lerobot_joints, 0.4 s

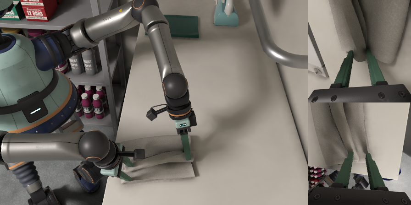R joints 103 -6 -101 47 -58 75 9, 522 108 941, -1 35 -94, 64 -71 -27, 30. L joints -50 142 38 84 117 -51 85, 584 285 938, 37 -6 -93, -76 55 -34, 30. Torso joints 258. Camera 882 -99 1692, -51 43 -74, 64 76 0
{"right_j1.pos": 103.5, "right_j2.pos": -5.8, "right_j3.pos": -101.4, "right_j4.pos": 47.1, "right_j5.pos": -58.0, "right_j6.pos": 74.8, "right_j7.pos": 9.5, "right_grip.pos": 37, "left_j1.pos": -50.2, "left_j2.pos": 142.0, "left_j3.pos": 37.9, "left_j4.pos": 83.7, "left_j5.pos": 116.7, "left_j6.pos": -50.9, "left_j7.pos": 85.3, "left_grip.pos": 38, "t1.pos": 258.3}

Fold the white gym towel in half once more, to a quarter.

{"right_j1.pos": 106.6, "right_j2.pos": -6.6, "right_j3.pos": -99.1, "right_j4.pos": 40.4, "right_j5.pos": -57.0, "right_j6.pos": 79.8, "right_j7.pos": 2.9, "right_grip.pos": 33, "left_j1.pos": -47.9, "left_j2.pos": 142.0, "left_j3.pos": 43.8, "left_j4.pos": 80.8, "left_j5.pos": 115.7, "left_j6.pos": -55.8, "left_j7.pos": 85.6, "left_grip.pos": 42, "t1.pos": 257.6}
